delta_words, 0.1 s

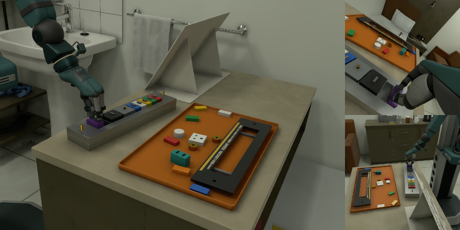R -182 406 832, 10 99 11, 77 -1 -63, 4, tips 15 33 124, 16 60 125, 6 44 74. Base. Camera 475, 3 43 90, 100 -6 0

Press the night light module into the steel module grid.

R down 5 tipaway 0 open 1t500500500i500501500m500500499 B500500500
